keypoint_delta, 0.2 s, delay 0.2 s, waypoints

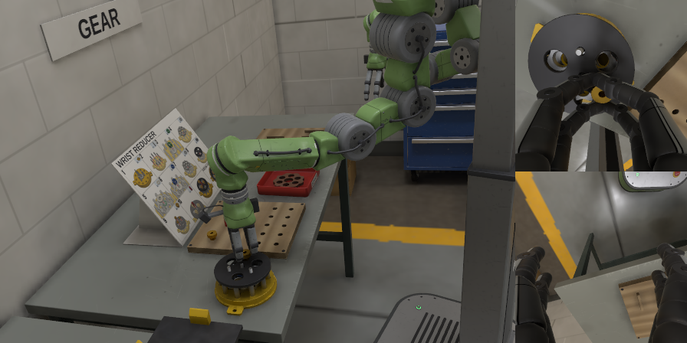R 373 616 1806, 0 100 0, -56 0 -83, 126, tips 18 -74 147, 18 74 147, -18 74 147, -18 -74 147. L -125 695 989, 0 100 0, -24 0 97, 0, tips 21 -3 141, 18 -10 148, -18 -3 145, -18 7 147. Base. Camera 761, -6 44 90, 99 14 0

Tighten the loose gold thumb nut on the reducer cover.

R500500500 L500499501495499517504499484t499521505i500494499m500486502r500509500 B499500500
